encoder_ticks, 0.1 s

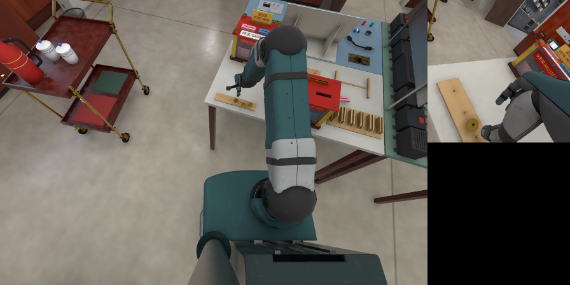R joints -3 59 94 -10 -1, 674 42 906, -1 -2 -100, 100 7 -1, 28, tips 15 17 124, 15 76 125, 6 44 75. Torso joints 788. Base. Head 0 66. Camera 0 173 1716, 41 0 -91, 0 -100 0
2019,2717,3120,1938,2031,28,15,17,124,15,76,125,6,44,75,788,0,0,2048,2047,2798

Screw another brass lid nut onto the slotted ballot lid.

2020,2778,3090,1904,2031,28,15,17,124,15,76,125,6,44,75,788,0,0,2048,2047,2798
